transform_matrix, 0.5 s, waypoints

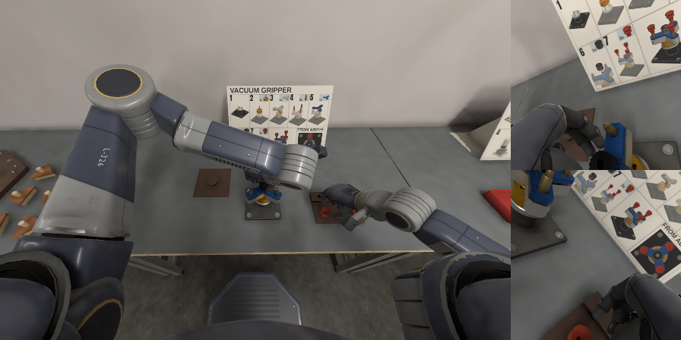R 354 -245 65, 0 0 -100, 92 39 0, 27, tips 15 18 124, 15 76 126, 6 44 74, -10 40 66, -22 39 59. L 402 -28 146, 0 0 -100, -86 -51 0, 36, tips 15 -21 124, 24 -72 125, 6 -72 125, -9 -40 66, -22 -40 59. Base. Head 0 52. Camera 108 -2 589, 61 0 -79, 0 -100 0
right matrix: -0.391 0.921 0.000 0.354 0.921 0.391 0.000 -0.245 0.000 0.000 -1.000 0.065; gripper: 0.027; thumb: 0.015 0.018 0.124; index: 0.015 0.076 0.126; middle: 0.006 0.044 0.074; ring: -0.010 0.040 0.066; little: -0.022 0.039 0.059
left matrix: 0.510 -0.860 0.001 0.402 -0.860 -0.510 -0.001 -0.028 0.002 -0.001 -1.000 0.146; gripper: 0.036; thumb: 0.015 -0.021 0.124; index: 0.024 -0.072 0.125; middle: 0.006 -0.072 0.125; ring: -0.009 -0.040 0.066; little: -0.022 -0.040 0.059
base: 0.000 0.000 0.000
head: 0.000 0.908

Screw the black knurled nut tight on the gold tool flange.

right matrix: -0.391 0.920 0.000 0.354 0.920 0.391 -0.001 -0.245 0.000 0.000 -1.000 0.065; little: -0.021 0.039 0.059
left matrix: 0.494 -0.869 -0.001 0.403 -0.869 -0.494 0.001 -0.028 -0.002 0.000 -1.000 0.143; gripper: 0.026; thumb: 0.015 -0.026 0.124; index: 0.024 -0.068 0.125; middle: 0.006 -0.067 0.125
